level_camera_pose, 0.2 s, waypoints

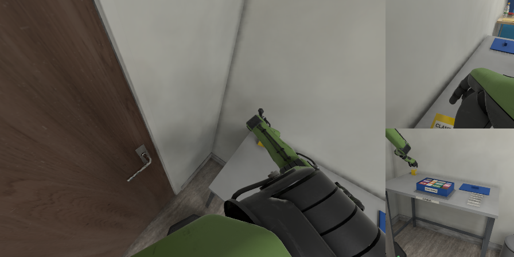R 446 672 475, 24 87 44, 88 0 -48, 39, tips 15 10 124, 15 84 125, 6 43 74, -10 41 66. Base. Head -25 52. Camera 771, 0 79 61, 100 0 0
R612668369524587544588500452039t500500500i500500500m500500500r500500500 B500500500 E500500

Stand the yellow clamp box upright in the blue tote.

R611674369
